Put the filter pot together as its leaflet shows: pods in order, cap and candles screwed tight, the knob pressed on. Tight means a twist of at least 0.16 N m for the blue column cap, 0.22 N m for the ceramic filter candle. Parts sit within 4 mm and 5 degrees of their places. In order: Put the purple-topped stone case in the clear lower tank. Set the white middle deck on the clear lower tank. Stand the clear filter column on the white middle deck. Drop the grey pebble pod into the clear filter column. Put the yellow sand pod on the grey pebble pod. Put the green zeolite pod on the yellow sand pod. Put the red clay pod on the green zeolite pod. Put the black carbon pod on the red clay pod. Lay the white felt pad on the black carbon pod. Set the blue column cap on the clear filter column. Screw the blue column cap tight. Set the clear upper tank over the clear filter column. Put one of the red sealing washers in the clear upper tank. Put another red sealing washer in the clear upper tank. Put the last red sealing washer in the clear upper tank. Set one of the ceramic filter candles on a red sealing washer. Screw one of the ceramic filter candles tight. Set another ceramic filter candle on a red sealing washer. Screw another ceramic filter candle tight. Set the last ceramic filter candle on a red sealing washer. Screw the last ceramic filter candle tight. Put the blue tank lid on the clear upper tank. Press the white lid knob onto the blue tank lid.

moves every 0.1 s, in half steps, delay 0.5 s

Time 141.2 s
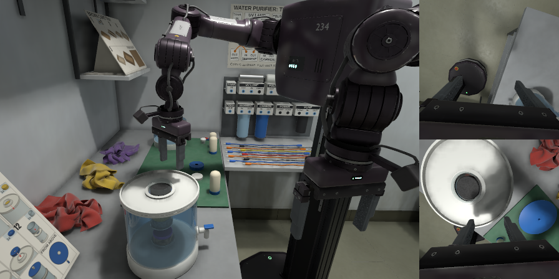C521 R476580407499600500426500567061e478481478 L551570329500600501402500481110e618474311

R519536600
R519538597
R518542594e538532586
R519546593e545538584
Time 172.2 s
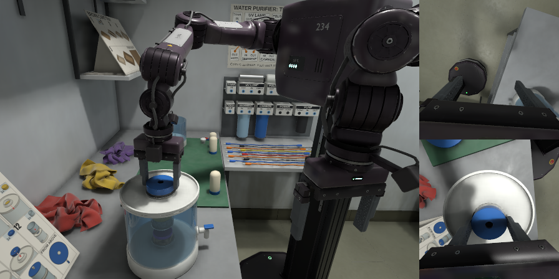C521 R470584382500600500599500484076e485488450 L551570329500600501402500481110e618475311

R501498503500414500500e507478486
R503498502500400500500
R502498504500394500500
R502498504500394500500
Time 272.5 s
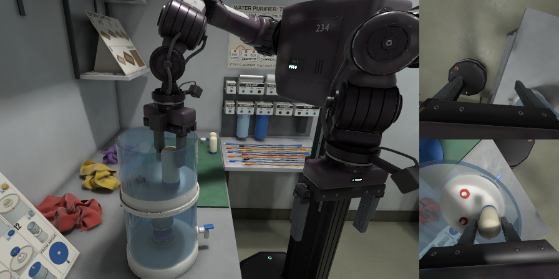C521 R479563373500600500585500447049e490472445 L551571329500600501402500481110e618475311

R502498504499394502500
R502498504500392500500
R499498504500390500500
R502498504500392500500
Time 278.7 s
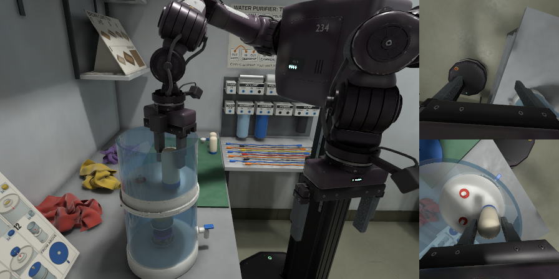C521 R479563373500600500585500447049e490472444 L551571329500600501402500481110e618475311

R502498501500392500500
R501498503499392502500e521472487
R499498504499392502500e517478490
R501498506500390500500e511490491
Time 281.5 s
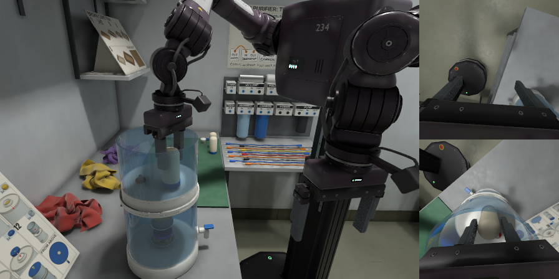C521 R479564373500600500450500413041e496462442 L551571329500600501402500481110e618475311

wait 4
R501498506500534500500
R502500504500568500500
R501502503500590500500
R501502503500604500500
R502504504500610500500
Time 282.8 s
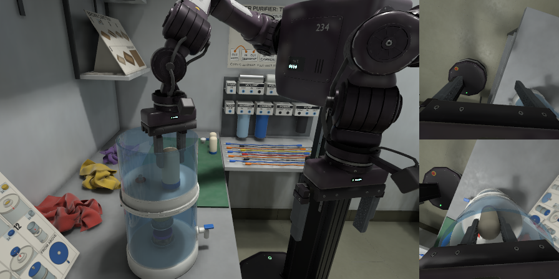C521 R478564373500600500408500460041e493467443 L551571329500600501402500481110e618475311

R502504504498610499500e498510499
R502504504498610499500e501502498
R502504504498610499500e501506496
R502506504498610499500e499508497
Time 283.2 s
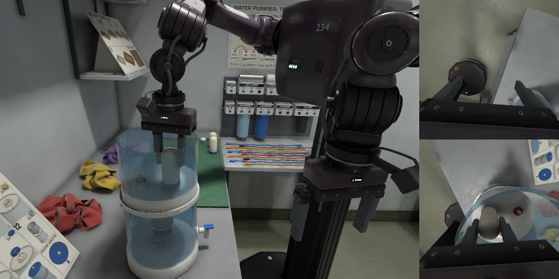C521 R478564373500600500410500543041e490472444 L551571329500600501402500481110e618475311

R502510504498610499500e501508496
R502514504498610499500e499514494
R502516504498610499500e498514496
R502520504497610501500e498514496
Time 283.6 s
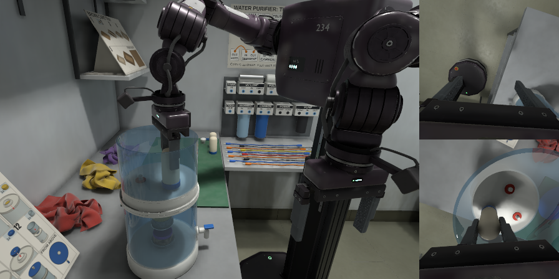C521 R478564373500600500472500596041e490473444 L551571329500600501402500481110e618475311

R502524504497610501500e498516496
R502524504498610499500e498516496
R502524504498610499500e498516496
R501524503498610499500e497518498
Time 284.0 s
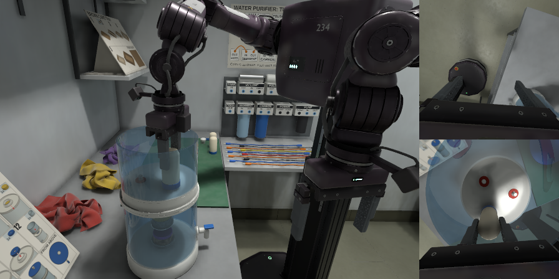C521 R478564373500600500554500584041e490473444 L552571329500600501402500481110e618475311

R501524503498606499500e499510497
R501524503500582500500e499512497
R501524503500556500500e497520498
R501524503500534500500e496520499
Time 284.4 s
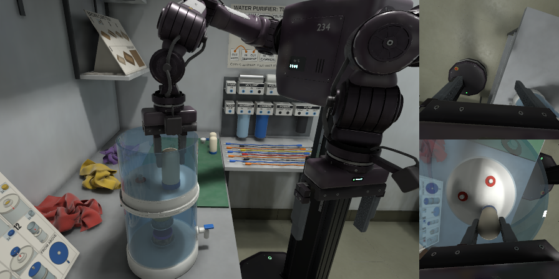C521 R478564373500600500599500516041e490474444 L552571329500600501402500481110e617475311

R501524503500518500500e497514501
R501524503500510500500e498514499
hold
hold
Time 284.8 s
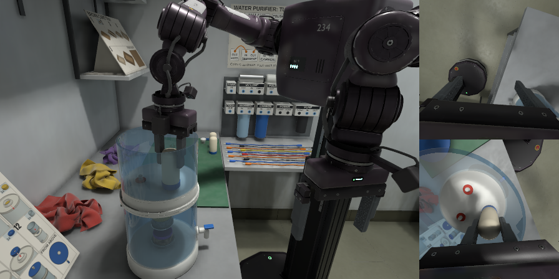C521 R479564373500600500589500454041e490474444 L552571329500600501402500481110e617475311

hold
R501514503500500500514
R502506504500498500508e502496497
R502504504e504490498
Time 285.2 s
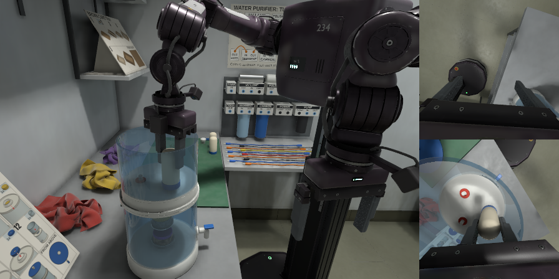C521 R478564373500600500585500447041e490475444 L552571329500600501402500481110e617475311

Re503498495
hold
R504496505
hold
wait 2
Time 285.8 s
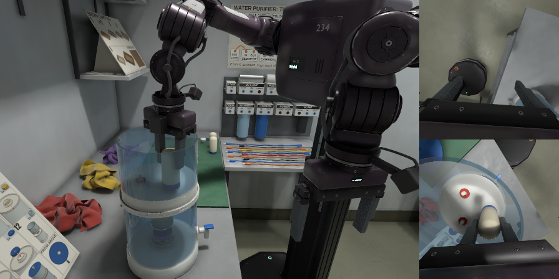C521 R478565373500600500585500448049e490473444 L551571329500600501402500481110e618475311

hold
hold
hold
R502498504
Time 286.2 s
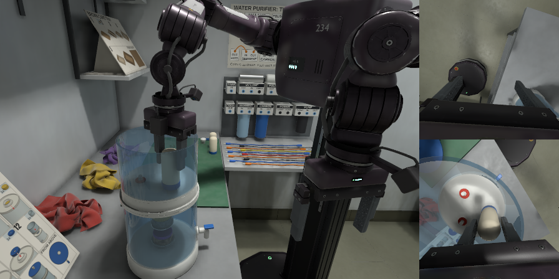C521 R479565373500600500585500448049e490473444 L551571329500600501402500481110e618475311

R502484504
R502462504e509474497
R501440503e517454497
R502424504e526440498
R502424511e521446505
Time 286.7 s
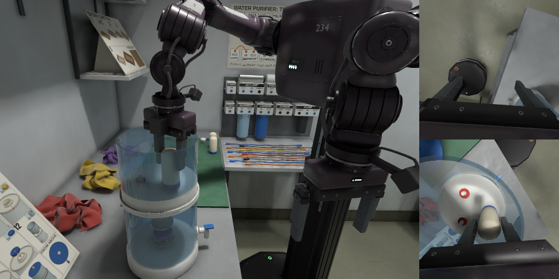C521 R479565373500600500585500448049e490473444 L551571329500600501402500481110e618475311

R503440521e509464516
R502460543e498466535
R505478571500498500500e490464561
R508492595500492500500e481474581
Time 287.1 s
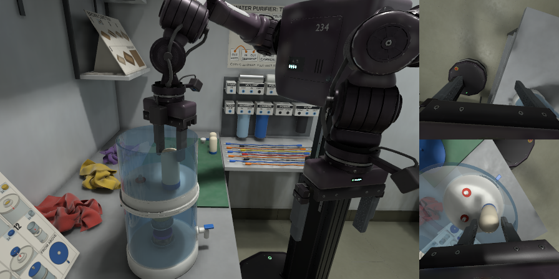C521 R478555373500600500585500448049e493463445 L551571329500600501402500481110e618475311

R510506606501486498500e475490590
R510516610501484498509e479498592
R511524609500482500500e484502591
R511530604500478500500e488508589
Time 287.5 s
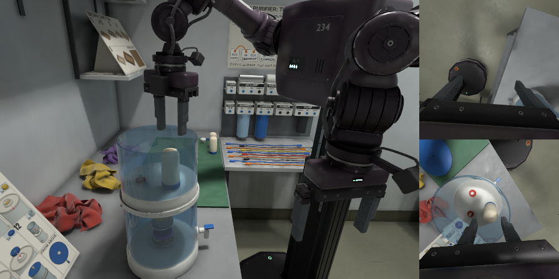C521 R479544379499600500586500448049e492454455 L551571329500600501402500481110e618475311

R511534602500478500500e491514584
R510538603501476498500e497518583
R510540603501474498500e503520582
R511542602500474500500e502538586
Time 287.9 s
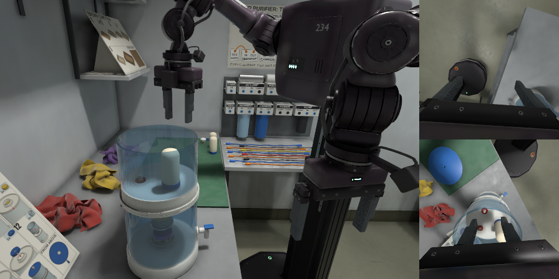C521 R481546402500600500590500457049e488453477 L551571329500600501402500481110e618475311

R512544600502474501500e503552589
R513546601502472501500e512552588
R512546600500472500500e523558591
R513546598500472500500e532570595
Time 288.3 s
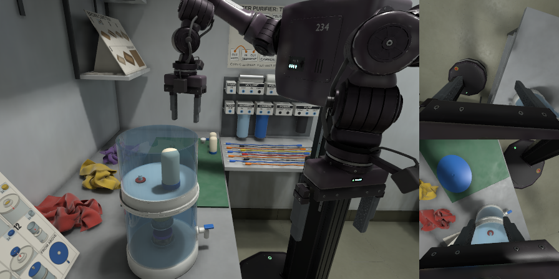C521 R483554424500600499597500475058e488456497 L551571329500600501402500481110e618475311

R516546598502472501500e544584595
R516546598502470501500e560592594
R516546598500470500500e579586587
R517544599500472500500e594572579
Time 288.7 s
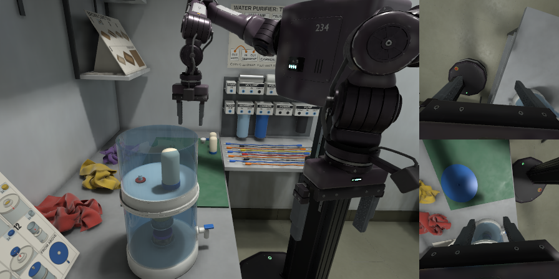C521 R486564446500600499600500495058e491469518 L551571329500600501402500481110e618475311

R519542597502470501500e602550567 Le494500501
R520540598502470501500e603524555
R522540602502470501500e602498543
R519536600501472503500e597478532
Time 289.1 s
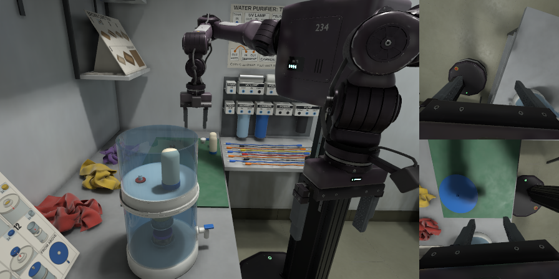C521 R489574468500600499598500518058e506488540 L551571329500600501402500481110e618475311

R521534601502472501500
R523534601500472500500
R526534600500474500500
R528532601500476500500
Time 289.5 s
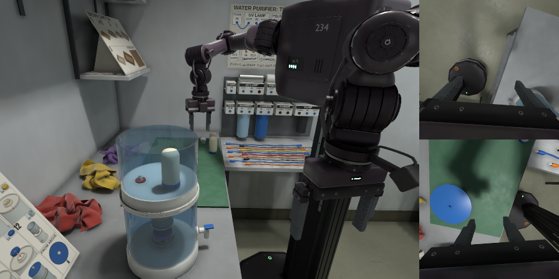C521 R493584490500600499592500539058e530495553 L551571329500600501402500481110e618475311

R528530601499476502500e563484499
R527530598501478503500e553488497
R527530598502482501500e541492496
R528534594500486500500
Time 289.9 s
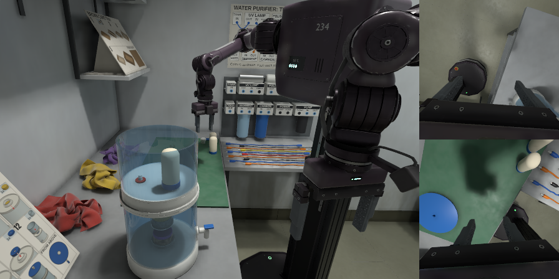C521 R497592512500600500582500557058e549490556 L551571329500600501402500481110e617475311

R525540585500490500500
R518540566
R512538539
R508526517
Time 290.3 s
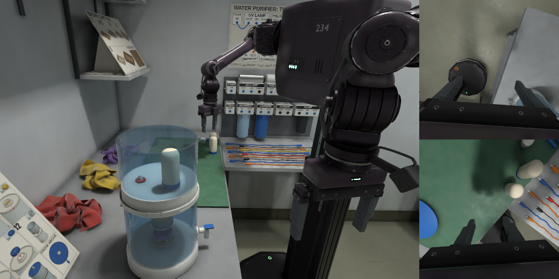C521 R503599534500600500571500570058e561487556 L551571329500600501402500481110e617475311

R504510505
hold
hold
hold
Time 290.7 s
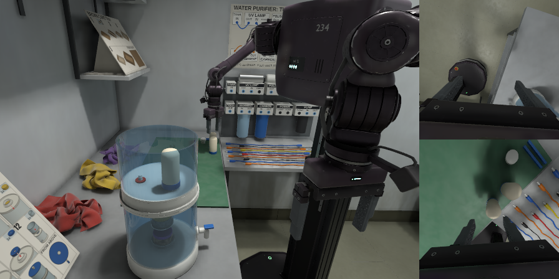C521 R508608551500600499567500574058e561487556 L551571329500600501402500481110e617475311

hold
R502500497
R503500495
hold
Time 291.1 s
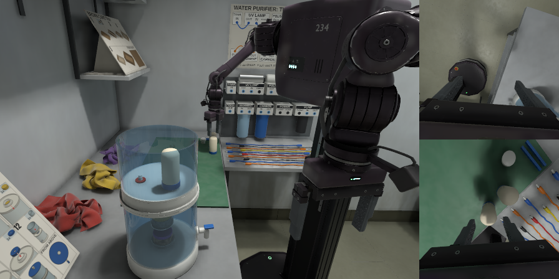C521 R508610552500600500567500574058e560487556 L551571329500600501402500481110e617475311

hold
hold
R503516499e494512501
R501534498e489520502
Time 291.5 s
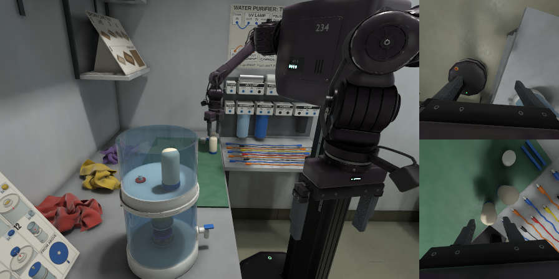C521 R508610552500600500567500574058e560487556 L551571329500600501402500481110e617475311

R500542500e482522502
R502544501
R503538499
R503528499
R503514499
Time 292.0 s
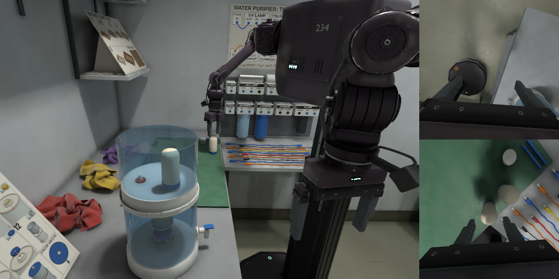C521 R508613552500600500567500574058e559490556 L551571329500600501402500481110e617475311

hold
hold
R503498499499500502460
R503500499499500502460
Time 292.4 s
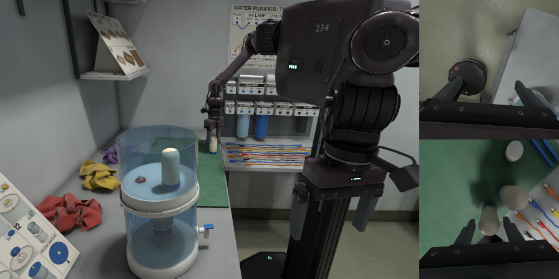C521 R508622552500600500567500574058e554494556 L551571329500600501402500481110e617475311

R503500499500500500460
hold
R500498500500500500460
R500498500500500500460
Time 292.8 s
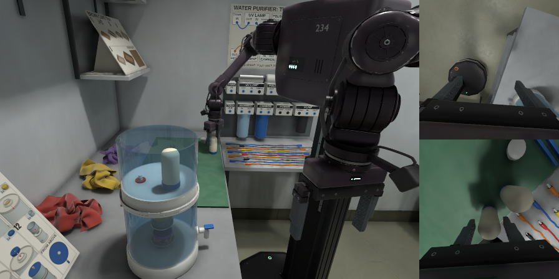C521 R508623552500600500567500574058e554494556 L551571329500600501402500481110e617475311

R503494499500500500490
R503476499500500500490
R503456499502500501490
R504452501e529480500
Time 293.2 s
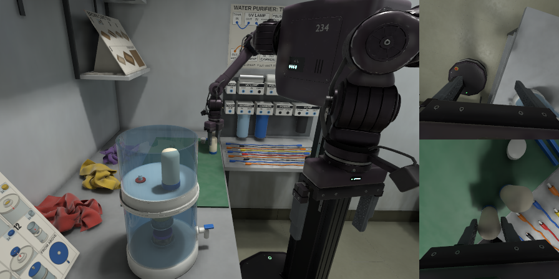C521 R508623552500600499567500574042e554494556 L551571329500600501402500481110e617475311

R503460499e524486497
R503476499
hold
hold
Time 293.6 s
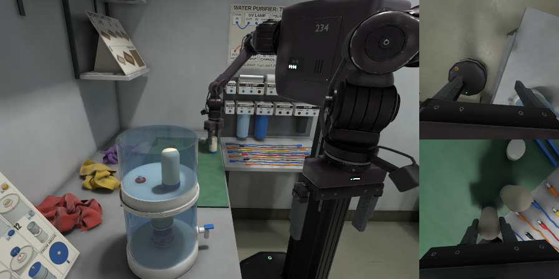C521 R508620552500600499567500574041e556491556 L551571329500600501402500481110e617475311

hold
hold
hold
R497480486
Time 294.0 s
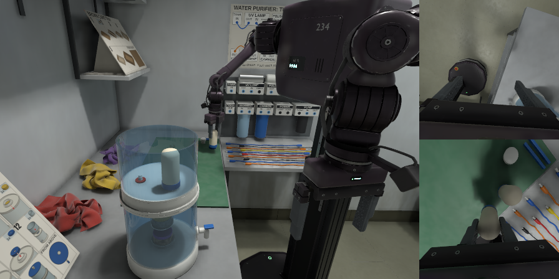C521 R509613552500600500567500574041e560489556 L551571329500600501402500481110e617475311

R493462468500498500500
R489456444500492500500
R484458421500482500500e490496500
R478462408500470500500e477500501
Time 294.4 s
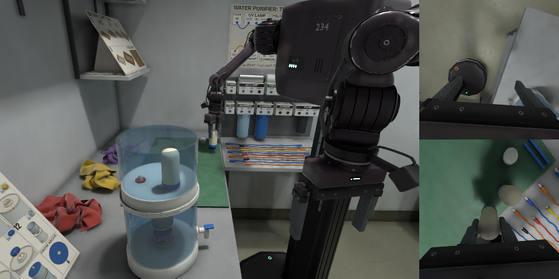C521 R508613552500600500567500574041e560489556 L551571329500600501402500481110e617475311

R478464405500460500500e460500502
R479466403498452499500e448502501
R479464403498446499500e442506499
R478462405499442502500e439510497
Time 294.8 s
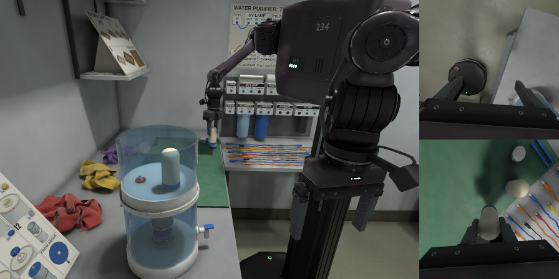C521 R505605540500600500561500579041e560487556 L551571329500600501402500481110e617475311

R479462406499440502500e427512494
R482460406500438500500e420512486
R481458407500436500500e414514480
R481456410500436500500
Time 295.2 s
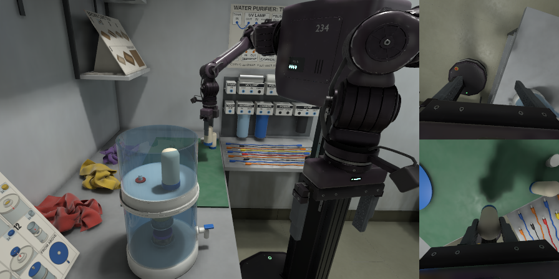C521 R500597519500600500530500595041e550487556 L551571329500600501402500481110e617475311

R483454411500436500500
R484450414500436500500
R484450417500438500500
R488456429500448500500
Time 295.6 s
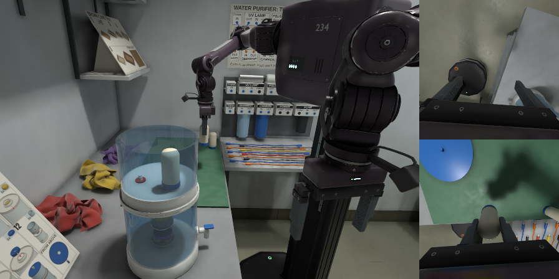C521 R495589498500600500482500598041e533490554 L551571329500600501402500481110e617475311

R491464443500458500500
R492468448499462502500e449490461 Le494500501
R492460441497456501500e444472450 Le494500501
R488448429500444500500e436454435
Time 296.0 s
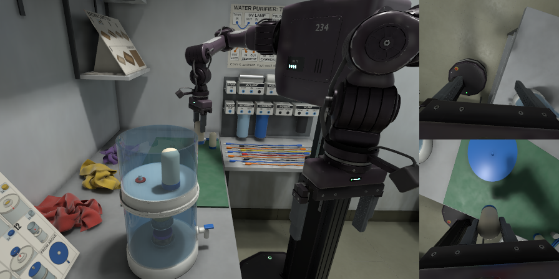C521 R490578479500600500438500578041e514491546 L551571329500600501402500481110e618475311

R486442418500438500500e437432418
R485440415500436500500e448422416
R484436417500438500500e464414418
R487436416499438502500e478410412
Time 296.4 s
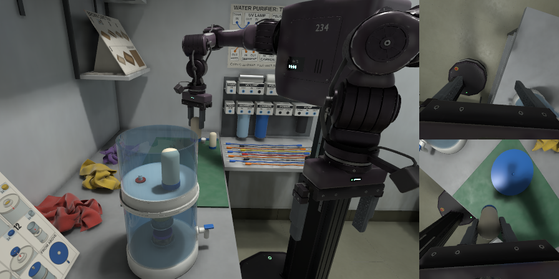C521 R488570465500600499416500553041e501489536 L551571329500600501402500481110e618475311

R487436419499438502500e491414414
R487436419500440500500e499424417
R486438418500444500500e500442418
R484440417500444500500e502454419
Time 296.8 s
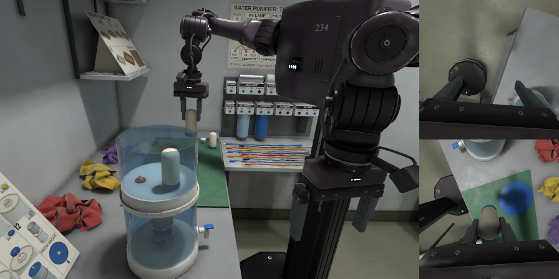C521 R484557447500600500400500508041e490472518 L551571329500600501402500481110e618475311

R485442415498446499500e509456416
R486444413497448501500e522448411
R486450413499452502500e526454409
R486458413499456502500e524472405
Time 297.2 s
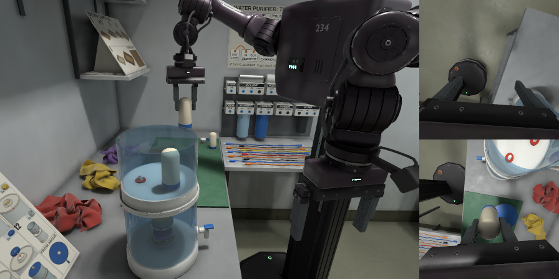C521 R480544428500600500407500462041e489455500 L551571329500600501402500481110e618475311

R487476423500468500500
R488496439
R491514460
R495526482497500501500
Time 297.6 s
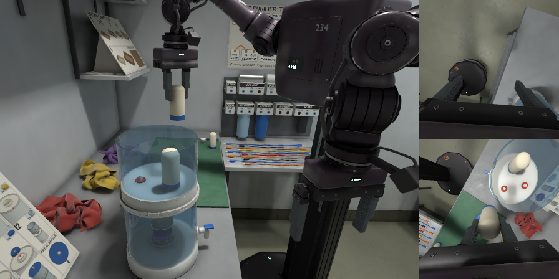C521 R477532409500600500429500429041e493445481 L551571329500600501402500481110e618475311

R499524497
hold
hold
hold
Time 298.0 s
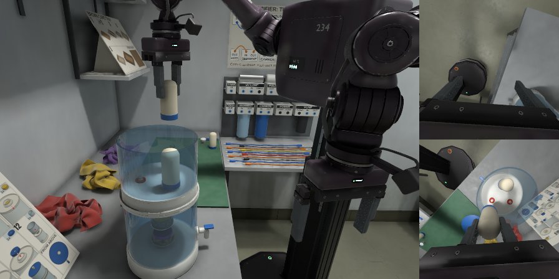C521 R474530394500600501440501420041e495444466 L551571329500600501402500481110e618475311

hold
hold
R499498504
R497498508
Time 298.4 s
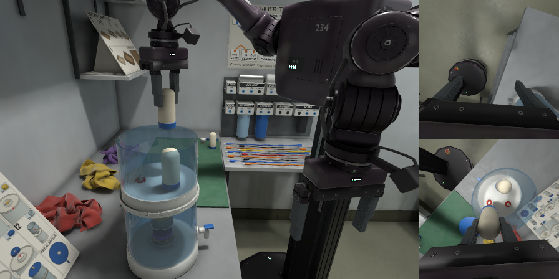C521 R474534393500600500440500420041e494446465 L551571329500600501402500481110e618475311

hold
hold
hold
R502520504
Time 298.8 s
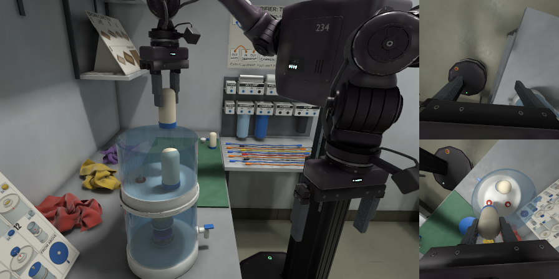C521 R474534393500600500440500420041e494446465 L551571329500600501402500481110e618475311

R502542504
R501562503
R499576504
R499578504
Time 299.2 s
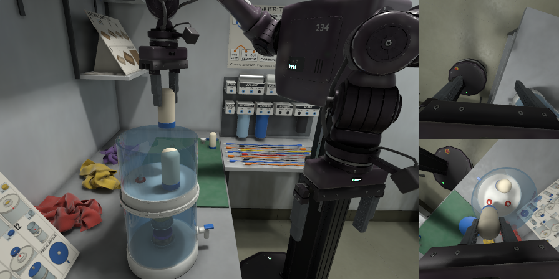C521 R473533393500600500440500420041e494446466 L551571329500600501402500481110e618475311

R501570503
R503554502
R502536504
R502516504
